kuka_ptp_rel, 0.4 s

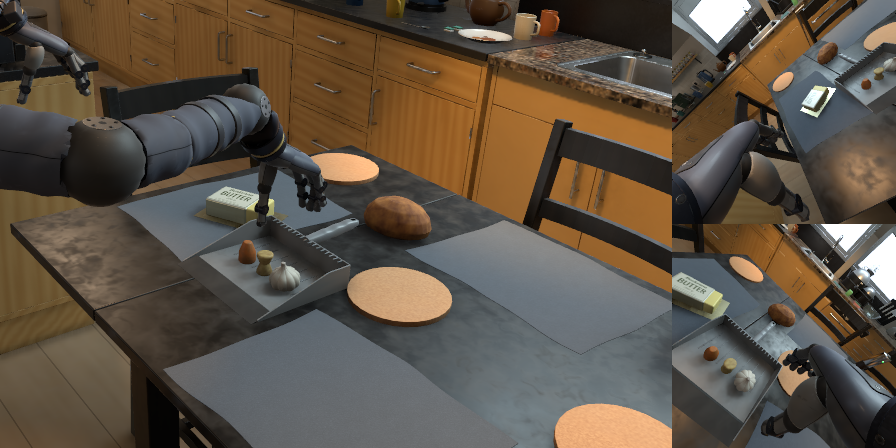R joints 80 42 -85 72 -112 52 -152, 701 -254 181, 1 0 -100, 99 14 1, 85, tips 15 -4 124, 21 97 126, 4 97 126, -13 97 122, -27 94 107. L joints 61 46 -46 122 49 -101 54, 514 209 279, 0 0 -100, -100 0 0, 96, tips 15 12 123, 21 -106 124, 4 -106 125, -13 -107 122, -28 -104 102. Torso joints 680. Camera 3 -1148 711, 61 66 -44, 76 -65 7

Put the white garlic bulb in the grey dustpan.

R: PTP_REL {A1 0.10, A2 0.64, A3 0.06, A4 0.78, A5 0.03, A6 0.17, A7 0.12}
R: GRIP(85.0)
L: PTP_REL {A1 0.06, A2 -0.07, A3 -0.03, A4 0.12, A5 -0.03, A6 -0.15, A7 0.11}
